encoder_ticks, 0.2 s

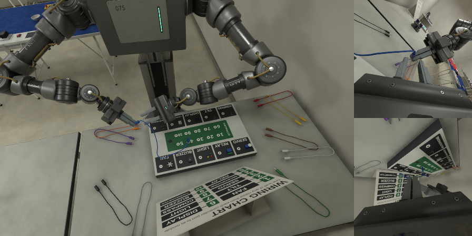R joints 65 49 -96 132 -24 -30 75, 410 -84 169, 30 70 -64, -92 39 -1, 2. L joints 65 36 -111 122 10 -15 -90, 407 -25 191, 21 -93 -31, -78 -35 52, 27. Torso joints 795. Base. Camera 862 130 831, -57 -2 -82, 5 100 -6
2786,2603,954,3552,1773,1711,2898,2,2789,2462,782,3436,2159,1880,1022,27,795,0,0,2048

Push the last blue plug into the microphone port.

2786,2603,954,3552,1773,1712,2898,0,2789,2425,794,3409,2152,1869,1039,27,795,0,0,2048
